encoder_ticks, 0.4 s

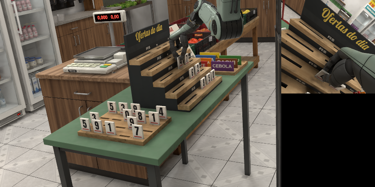R joints 69 5 97 31 -77 -52, 364 -405 968, 5 -1 -100, 95 -29 5, 4, tips 20 42 149, 31 66 151, 8 66 150, -13 51 67. Torso joints 843. Base. Camera 19 1319 1391, 30 -90 -32, -95 -27 -13
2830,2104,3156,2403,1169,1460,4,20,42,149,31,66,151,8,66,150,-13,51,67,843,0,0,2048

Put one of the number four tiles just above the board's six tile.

2830,2104,3156,2403,1169,1460,8,20,40,149,31,68,151,9,68,150,-13,51,68,843,0,0,2048
